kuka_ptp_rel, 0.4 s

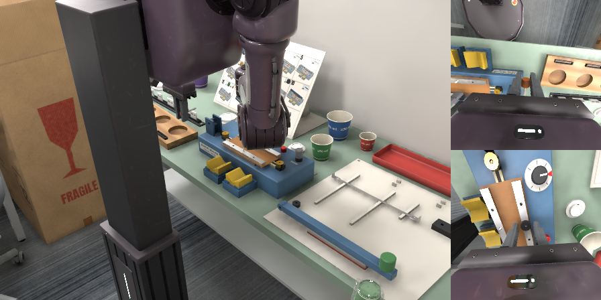R joints 6 -7 -50 80 22 -89 128, 362 83 95, 0 -1 -100, 99 -17 0, 31. L joints 49 79 -96 125 -53 -31 123, 249 295 141, 0 0 -100, 5 100 0, 17. Torso joints 947. Base. Camera -478 -742 779, 56 65 -52, 73 -68 -6

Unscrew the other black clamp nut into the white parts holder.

R: PTP_REL {A1 -0.13, A2 -0.19, A3 0.30, A4 -0.74, A5 -0.07, A6 0.73, A7 -0.20}
L: GRIP(0.0)
